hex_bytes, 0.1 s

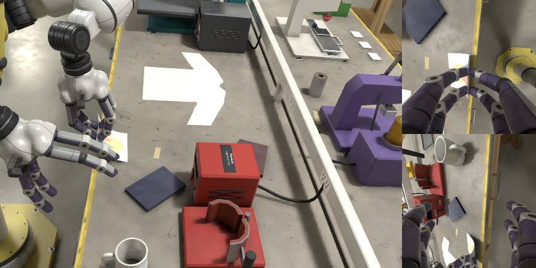R -243 841 751, 64 77 5, -76 64 -6, 202, tips 29 -117 235, 29 117 235, -29 117 235, -29 -117 235. L -245 878 1020, 17 98 3, -98 18 -13, 0, tips 30 7 234, 29 -11 236, -29 -11 235, -29 8 234. Camera 1842, 8 64 76, 99 -12 0

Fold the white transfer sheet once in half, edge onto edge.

8008008008008008000008008008008008008008008008008008008007F87F0803787804800FF3800800800800800800800800800800800800
